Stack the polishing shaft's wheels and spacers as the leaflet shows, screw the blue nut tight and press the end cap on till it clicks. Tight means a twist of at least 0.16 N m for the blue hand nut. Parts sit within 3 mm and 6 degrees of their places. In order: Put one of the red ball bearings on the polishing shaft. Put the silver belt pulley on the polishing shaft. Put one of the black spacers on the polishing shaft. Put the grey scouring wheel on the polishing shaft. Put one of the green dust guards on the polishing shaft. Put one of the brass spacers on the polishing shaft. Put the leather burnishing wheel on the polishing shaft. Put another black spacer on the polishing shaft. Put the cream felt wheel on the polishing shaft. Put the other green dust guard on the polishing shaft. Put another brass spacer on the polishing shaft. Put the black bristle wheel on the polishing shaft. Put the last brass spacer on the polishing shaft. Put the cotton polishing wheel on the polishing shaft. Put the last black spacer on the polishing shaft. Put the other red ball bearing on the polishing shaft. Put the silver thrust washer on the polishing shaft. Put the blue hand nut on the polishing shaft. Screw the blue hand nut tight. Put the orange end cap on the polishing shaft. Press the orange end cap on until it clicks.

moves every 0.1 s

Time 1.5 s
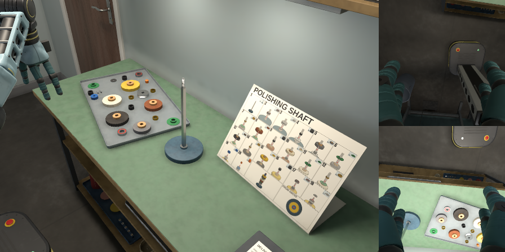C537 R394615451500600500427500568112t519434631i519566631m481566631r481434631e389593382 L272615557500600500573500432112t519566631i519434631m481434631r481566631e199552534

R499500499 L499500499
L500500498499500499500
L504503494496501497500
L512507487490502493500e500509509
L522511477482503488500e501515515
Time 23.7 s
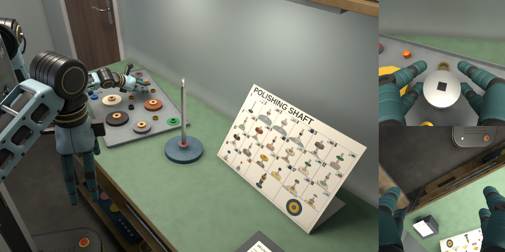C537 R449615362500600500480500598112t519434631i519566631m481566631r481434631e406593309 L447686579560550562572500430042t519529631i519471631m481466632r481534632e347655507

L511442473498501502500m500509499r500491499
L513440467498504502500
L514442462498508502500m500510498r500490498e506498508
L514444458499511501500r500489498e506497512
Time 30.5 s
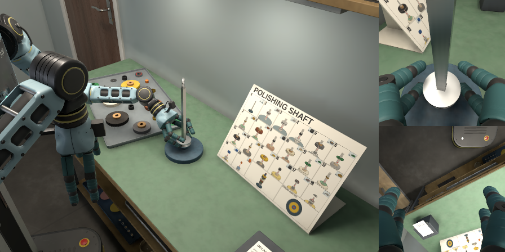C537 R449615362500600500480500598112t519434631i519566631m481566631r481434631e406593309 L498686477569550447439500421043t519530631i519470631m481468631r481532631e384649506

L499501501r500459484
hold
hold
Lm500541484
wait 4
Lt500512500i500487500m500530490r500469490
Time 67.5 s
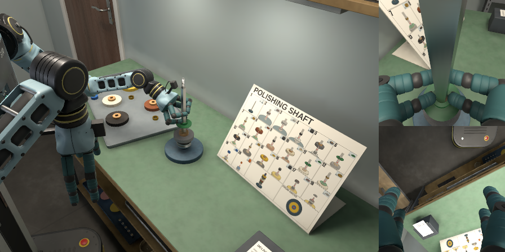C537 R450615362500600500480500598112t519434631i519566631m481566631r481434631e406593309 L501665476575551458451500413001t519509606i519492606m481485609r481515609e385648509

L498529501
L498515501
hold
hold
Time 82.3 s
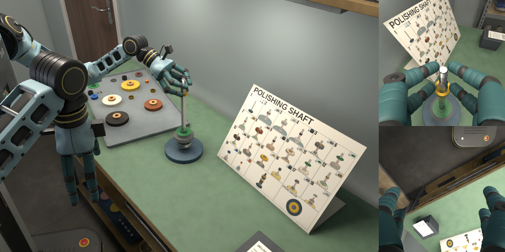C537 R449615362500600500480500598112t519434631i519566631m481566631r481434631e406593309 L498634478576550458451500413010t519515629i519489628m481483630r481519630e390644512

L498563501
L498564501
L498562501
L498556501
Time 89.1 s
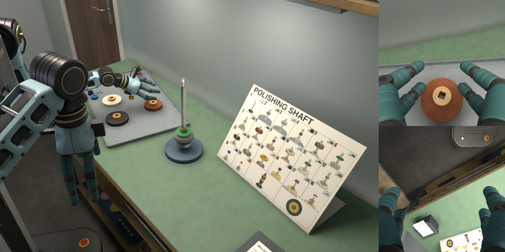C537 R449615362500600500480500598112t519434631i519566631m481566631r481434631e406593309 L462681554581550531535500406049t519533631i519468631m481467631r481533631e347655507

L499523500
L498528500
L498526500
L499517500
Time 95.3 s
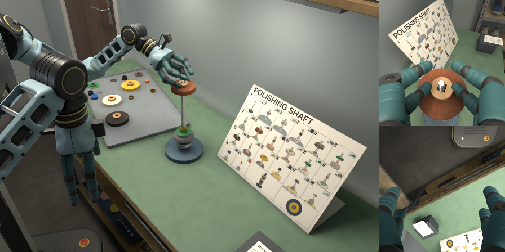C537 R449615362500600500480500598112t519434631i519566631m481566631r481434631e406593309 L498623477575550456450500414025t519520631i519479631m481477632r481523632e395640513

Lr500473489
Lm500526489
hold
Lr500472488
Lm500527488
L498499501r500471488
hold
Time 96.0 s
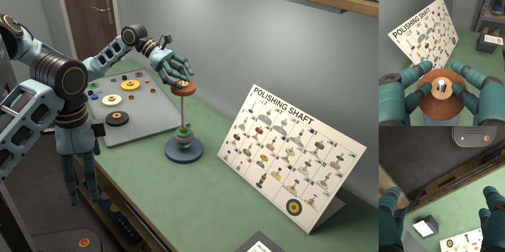C537 R449615362500600500480500598112t519434631i519566631m481566631r481434631e406593309 L498623477575550456450500414025t519520631i519479631m481477632r481523632e395640513

Lm500528488r500471487
Lr500470487
hold
Lm500529487r500470486
Lr500469486
L498505501
L498516501
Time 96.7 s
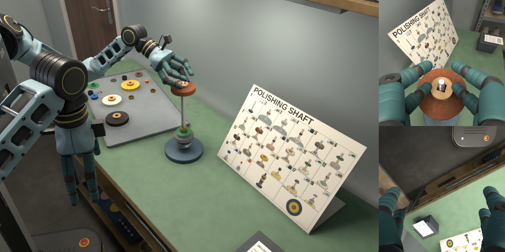C537 R449615362500600500480500598112t519434631i519566631m481566631r481434631e406593309 L498624477575550456450500414025t519520631i519479631m481477632r481523632e395640513

L498531501m500530486r500468485
L499546501
L499556501
L498561501m500531485
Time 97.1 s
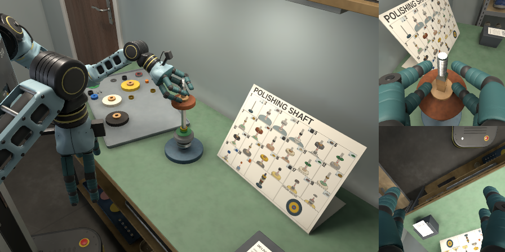C537 R449615362500600500480500598112t519434631i519566631m481566631r481434631e406593309 L498640477575550456450500414025t519520631i519479631m481477632r481523632e389645512

L498560500r500467484
L498557500
L498548500m500532485
L498537501r500466484
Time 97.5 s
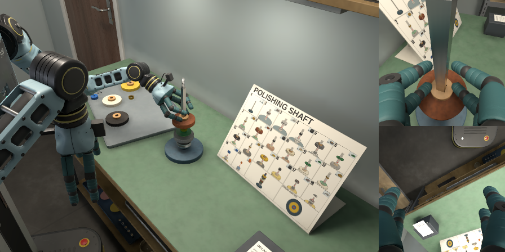C537 R449615362500600500480500598112t519434631i519566631m481566631r481434631e406593309 L498658477575549456450500414025t519520631i519479631m481478631r481523632e383649510

L498523501r500466483
L498511501m500532484
Lm500533484r500465483
hold
Lr500465482
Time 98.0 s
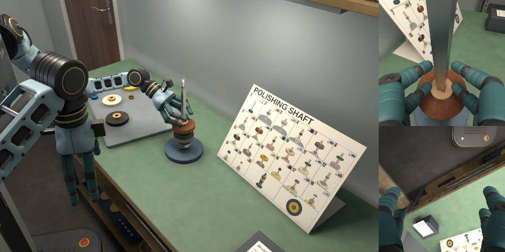C537 R450615362500600500480500598112t519434631i519566631m481566631r481434631e406593309 L498663477575550456450500414025t519520631i519479631m481477631r481523631e381650509

Lm500534483
Lt500512500i500488500m500523488r500475487
L499500501m500521489r500477488
Lm500520490r500479489
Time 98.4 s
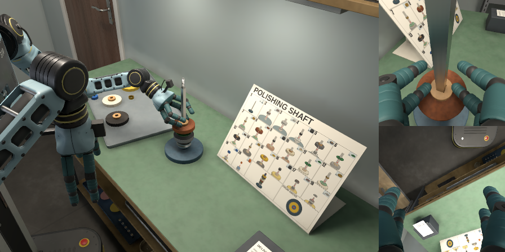C537 R450615362500600500480500598112t519434631i519566631m481566631r481434631e406593309 L498663477575550456450500414044t519530631i519470631m481477630r481522630e381650509

L498501501m500518491r500481490
Lm500517492r500482492
L498500502m500515493r500484493
L498499502m500514494r500486494
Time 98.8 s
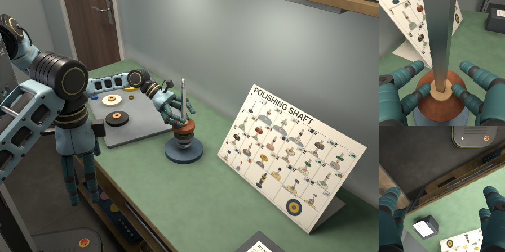C537 R450615362500600500480500598112t519434631i519566631m481566631r481434631e406593309 L498663477575549456450500414049t519532631i519468631m481476629r481522629e381650509

L498498502m500513496r500488495
L493496504m500511497r500489496
L485494509m500510498r500491497
L474492518m500508498r500492498
L464492527m500505499r500496499
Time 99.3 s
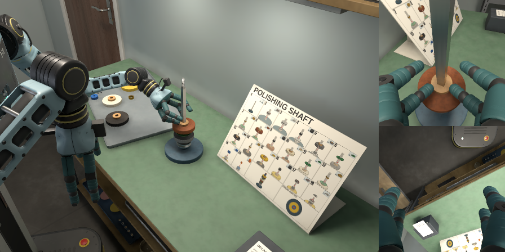C537 R450615362500600500480500598112t519434631i519566631m481566631r481434631e406593309 L494662480575550457450500413049t519532631i519468631m481482627r481517627e378650511

L458494536500499500500m500492503r500509503
L455495544500498500500m500486504r500514504
L455496550500497501500m500487503r500514503
L456497553500496501500m500491501r500509502
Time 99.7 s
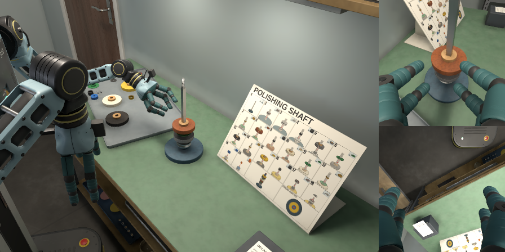C537 R449615362500600500480500598112t519434631i519566631m481566631r481434631e406593309 L480660493576550458452500412049t519532631i519468631m481472631r481527630e363651519

L458499555500496501500
L460500557500495500500
L463501559500494500500
L465502560500494500500r500501500
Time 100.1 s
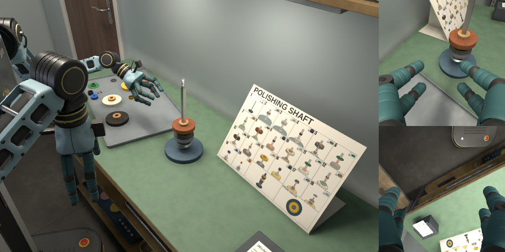C537 R449615362500600500480500598112t519434631i519566631m481566631r481434631e406593309 L466660512578550463457500410049t519532631i519467631m481468631r481532631e348647526

L467503561500493501500
L469504562501492501500
L471504563501490501500
L472504563501489500500
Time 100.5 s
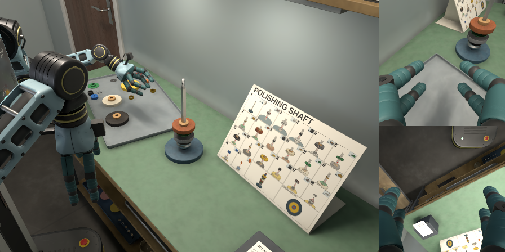C537 R449615362500600500480500598112t519434631i519566631m481566631r481434631e406593309 L456661533581551470465500406049t519532631i519467631m481468631r481532631e338643528

L472504563500488500500
L472504563500488500500
L473504563500487501500
L473504564500485501500
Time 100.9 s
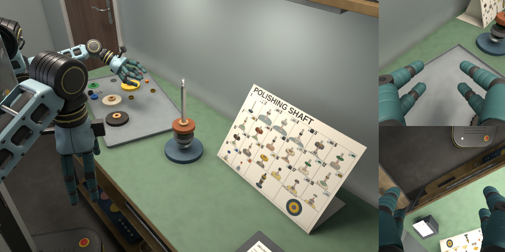C537 R449615362500600500480500598112t519434631i519566631m481566631r481434631e406593309 L447663554584551481478500402049t519532631i519467631m481468631r481532631e334641528

L473504564501484501500
L472504563501483500500e494495503
L472504562501482500500
L472505562500481500500
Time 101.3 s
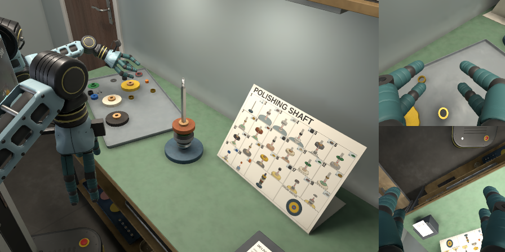C537 R449615362500600500480500598112t519434631i519566631m481566631r481434631e406593309 L438664576586551497496500400049t519532631i519467631m481468631r481532631e332640529

L471506562500480500500
L470507562500479500500
L470510561501479500500
L470514559501479500500
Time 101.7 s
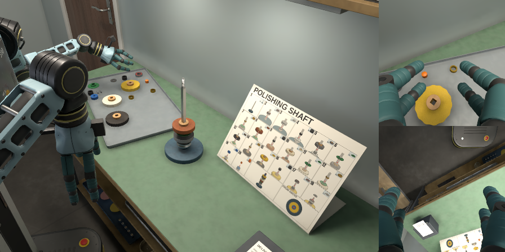C537 R449615362500600500480500598112t519434631i519566631m481566631r481434631e406593309 L428666597585551516519499402049t519532631i519467631m481468631r481532631e333639530

L471522556501480500500
L473529552501482499500
L477534544501485499500
L484534533501489500500
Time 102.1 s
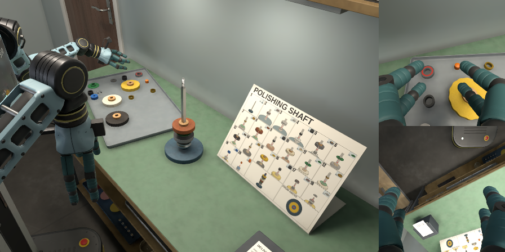C537 R449615362500600500480500598112t519434631i519566631m481566631r481434631e406593309 L419675615580550533538500408049t519532631i519467631m481468631r481532631e338640531

L490527520
L495516510
L497506503500498500500
hold
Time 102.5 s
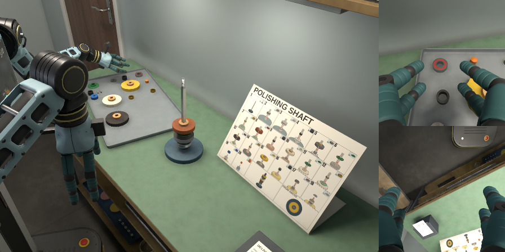C537 R449615362500600500480500598112t519434631i519566631m481566631r481434631e406593309 L417682621578550537543500410049t519532631i519467631m481468631r481532631e342641532

L499500499
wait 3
L500500499
hold
hold
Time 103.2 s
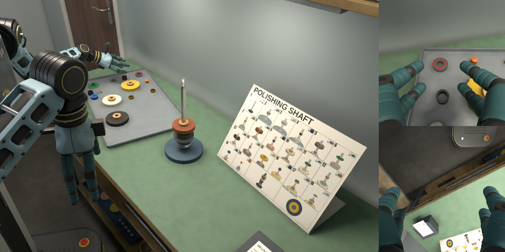C537 R449615362500600500480500598112t519434631i519566631m481566631r481434631e406593309 L417683621578550538544500410049t519532631i519467631m481468631r481532631e342641532

hold
L499508498t500495500i500505500m500505500r500495500
L499517498t500492499i500512498m500512498r500488498
L499524498t500496500i500504500m500504500r500496500
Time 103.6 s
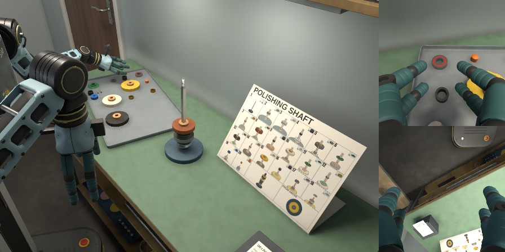C537 R449615362500600500480500598112t519434631i519566631m481566631r481434631e406593309 L417686620578550538544500410037t519527630i519474630m481474630r481526631e343642531

L500525499t500489498i500516496m500516497r500483496
L500522499t500501501i500498501m500497501r500502501
L499518499m500496501
L499511499
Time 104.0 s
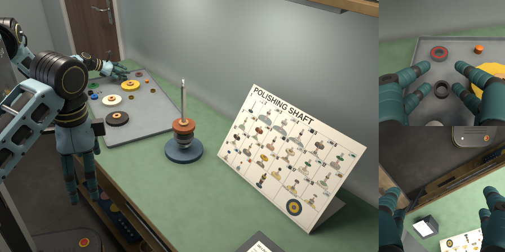C537 R449615362500600500480500598112t519434631i519566631m481566631r481434631e406593309 L417694620578550538543500410035t519526631i519475631m481475631r481525631e348642531

hold
Lr500502500
hold
hold
Lt500488500i500511500m500512500r500488500
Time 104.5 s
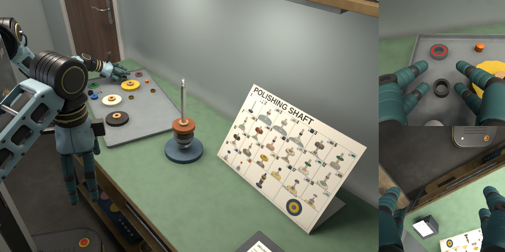C537 R449615362500600500480500598112t519434631i519566631m481566631r481434631e406593309 L417694620578550538544500410037t519527631i519473631m481473631r481527631e349643531

L499500499t500496499i500505499m500504499r500495499
Lt500496500i500504500m500503500r500496500
Lt500495500i500505500m500505500r500495500
L499499500t500495500i500504500m500504500
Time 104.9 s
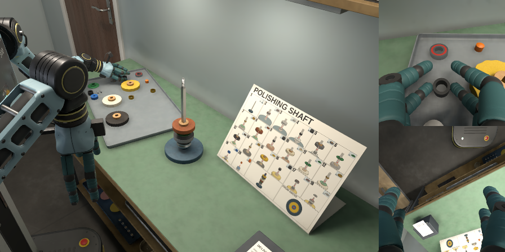C537 R449615362500600500480500598112t519434631i519566631m481566631r481434631e406593309 L417695620578550538544500410022t519518631i519481631m481480631r481519631e349643531

Lt500495500i500505500m500504500r500495500
Lt500498499i500502499r500498499
Lt500496498i500506498m500507498r500493497
Lt500495498i500508497m500510497r500490496
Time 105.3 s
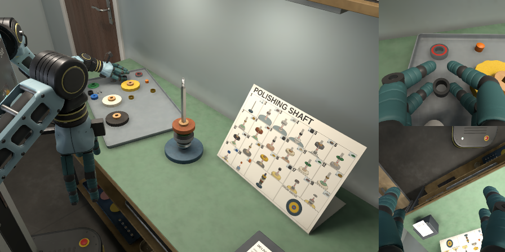C537 R449615362500600500480500598112t519434631i519566631m481566631r481434631e406593309 L417695620578550538544500410012t519514630i519486630m481481631r481518631e349643531

hold
L500498499
L500495499m500509497
L500491499
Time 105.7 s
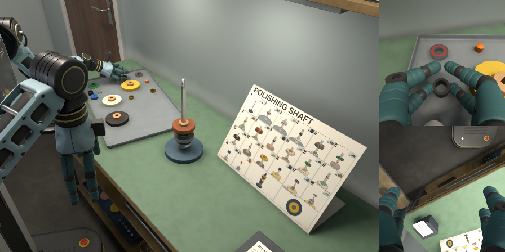C537 R449615362500600500480500598112t519434631i519566631m481566631r481434631e406593309 L417694620578550538544500410004t519511629i519491628m481481631r481517631e349643531

L499484499t500505502i500494503m500504500r500498501
L499479498
L501474491500501500500m500505500r500497500e478497497
L505471481500502500500i500497501m500506499
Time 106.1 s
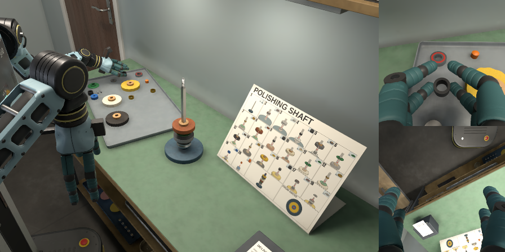C537 R449615362500600500480500598112t519434631i519566631m481566631r481434631e406593309 L417687619578550538544500410014t519515631i519486631m481482632r481519632e344642531

L511467466500504500500r500495499
L516465455500504500500m500506499r500494499
L521466447500504500500r500493498
L525468444m500507498
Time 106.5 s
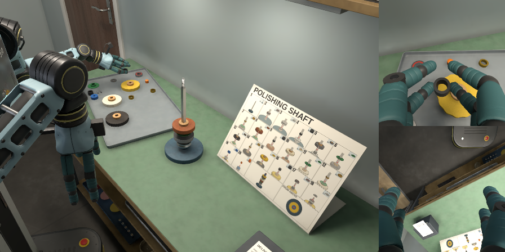C537 R449615362500600500480500598112t519434631i519566631m481566631r481434631e406593309 L423676604579551535540501408015t519516631i519485631m481482632r481518632e333642526

L529471442r500492498
L531473442499502499500m500508497r500492497
L532475442
L533476442500503499500m500508497r500491497
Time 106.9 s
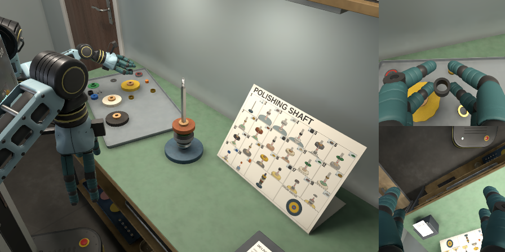C537 R449615362500600500480500598112t519434631i519566631m481566631r481434631e406593309 L434667584579551534539500408015t519516631i519485631m481482632r481518632e330645520

L533477442m500509497
L533477442500503499500r500490497
L532477442500504499500m500510497r500490496
L531476442500505499500r500489496
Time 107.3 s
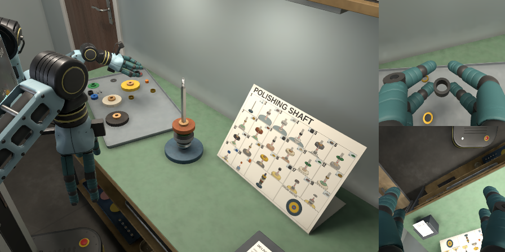C537 R449615362500600500480500598112t519434631i519566631m481566631r481434631e406593309 L445659565580550531536501407015t519516631i519485631m481482632r481518632e335650513

L529475442500506499500m500510496
L528474443500508499500m500511496r500489496e520507495
L526472443499510499500r500488496e519505500
L524470443499512499500m500512496e520503505
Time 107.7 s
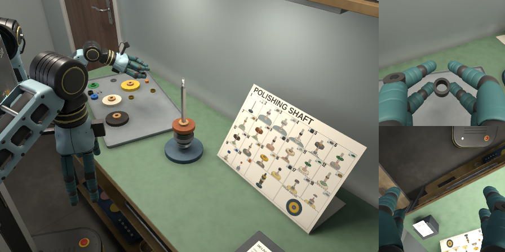C537 R449615362500600500480500598112t519434631i519566631m481566631r481434631e406593309 L455651545583550524527500404015t519516631i519485631m481482632r481518632e342653510

L521467443499514499500e521501508
L518465444500516499500m500512495r500487495
L515462445500519500500m500513495
L513460447500521500500r500486495
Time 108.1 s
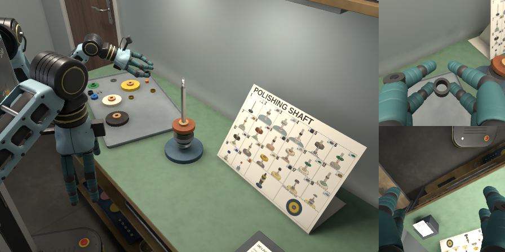C537 R449615362500600500480500598112t519434631i519566631m481566631r481434631e406593309 L462639525586550509510500400015t519516631i519485631m481482631r481518631e349653513

L512459449500523500500
L511459451499524499500m500514495r500486495
L511460453499525500500r500485495
L512461455499526500500m500515495
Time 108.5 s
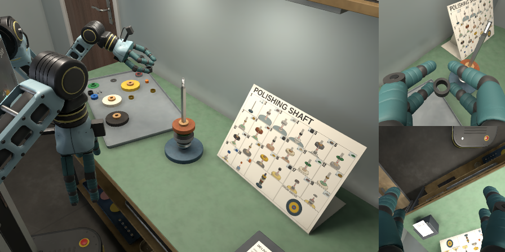C537 R449615362500600500480500598112t519434631i519566631m481566631r481434631e406593309 L466627510586549488487500401015t519516631i519485631m481482631r481517631e361651519

L515463456500526500500r500485494
L517466458500525500500m500515494r500484494
L518472463500521500500m500516494
L517479470500517500500
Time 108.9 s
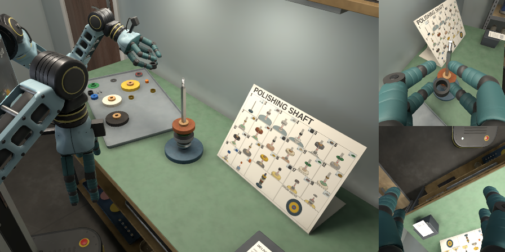C537 R450615362500600500480500598112t519434631i519566631m481566631r481434631e406593309 L472614494578550464458501409015t519516631i519485631m481482632r481517631e377644523

L512487481499511500500r500483494
Lm500517494
hold
L499499501500501499500m500518493r500483493
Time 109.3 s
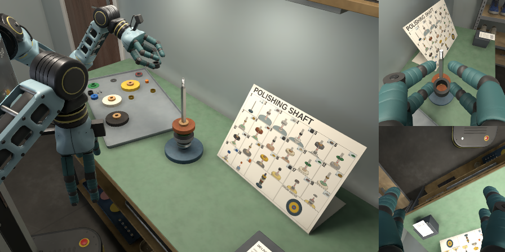C537 R449615362500600500480500598112t519434631i519566631m481566631r481434631e406593309 L475612490576550458451500413015t519516631i519485631m481483632r481517632e383642523

Lr500482493
hold
Lm500519493
L500500499r500481492
L509500494m500519492
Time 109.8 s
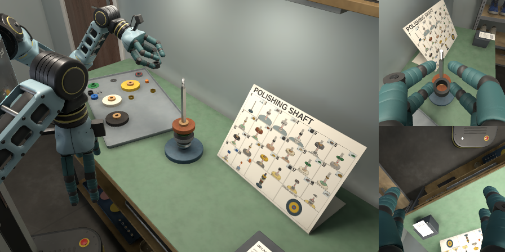C537 R449615362500600500480500598112t519434631i519566631m481566631r481434631e406593309 L475612490576550458451500413015t519516631i519485631m481483632r481517632e383642523

L521501488
L535501481m500520492r500480492
L543501476
L544501475
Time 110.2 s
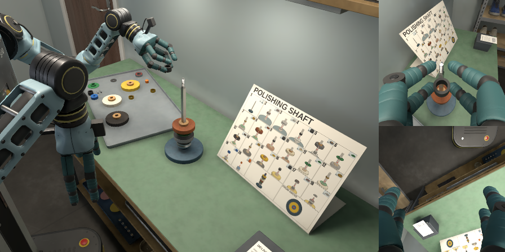C537 R450615362500600500480500598112t519434631i519566631m481566631r481434631e406593309 L487613483575550457451500413015t519516631i519485631m481483632r481517632e391639519

L539501477m500521491
L528502483r500479491
L518504489
L509506495
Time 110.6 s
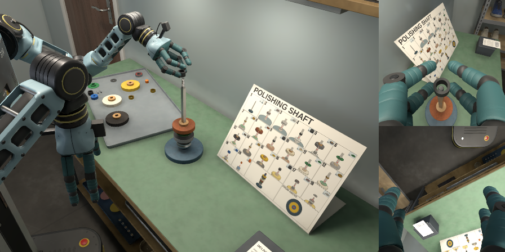C537 R450615362500600500480500598112t519434631i519566631m481566631r481434631e406593309 L497614477575550458451500413015t519516631i519485631m481483632r481517632e398636514

L503509498m500522491r500478491
L500515500
L499520501r500478490
L499526501m500523490
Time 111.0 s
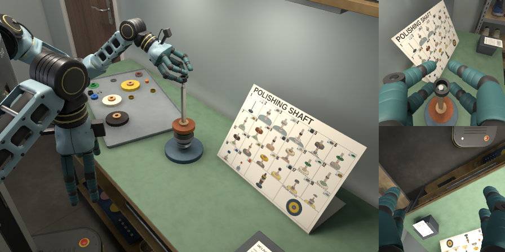C537 R449615362500600500480500598112t519434631i519566631m481566631r481434631e406593309 L498620477576550458451500413015t519516631i519485631m481483632r481517632e397638513

L498531501r500477490
L498539501
L498546501
L499555501
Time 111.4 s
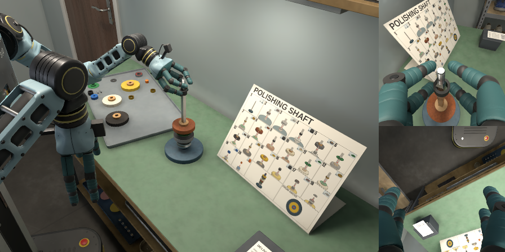C537 R449615362500600500480500598112t519434631i519566631m481566631r481434631e406593309 L498633477576550458451500413015t519516631i519485631m481483632r481517631e391643513

L499560501m500524489r500476489
L499561501
L498557500
L498546500m500525489
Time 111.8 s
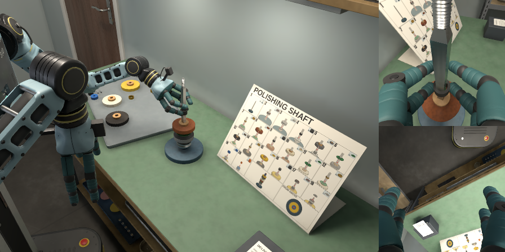C537 R449615362500600500480500598112t519434631i519566631m481566631r481434631e406593309 L498653477576550457451500413015t519516631i519485631m481483632r481517631e384648511

L498533501r500475489
L498518501
Lm500525488r500475488
Lm500526488
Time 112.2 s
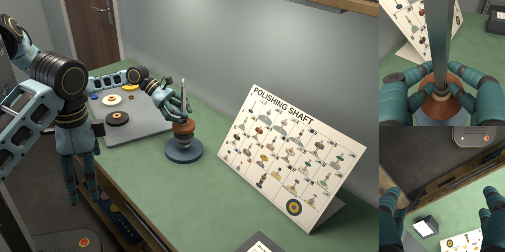C537 R449615362500600500480500598112t519434631i519566631m481566631r481434631e406593309 L497660477576550458451500413015t519516631i519485631m481483632r481517631e381649510

Lr500474488
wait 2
Lm500527487
L499499501r500474487
Lr500473487
L498499502
Lm500528487
Lm500528486
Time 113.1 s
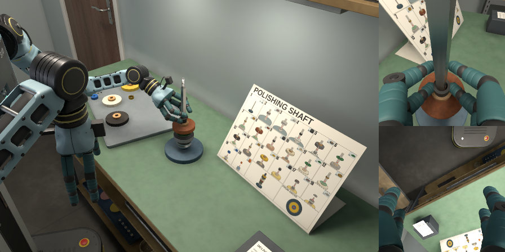C537 R450615362500600500480500598112t519434631i519566631m481566631r481434631e406593309 L497660478576550458451501413015t519516631i519485631m481483631r481517631e381649510

Lr500472487
Lr500472486
Lt500512500i500488500m500517490r500484490
L499500500t500517500i500483500m500510492r500491492
Lm500507493r500494493
L498501501m500505495r500496495
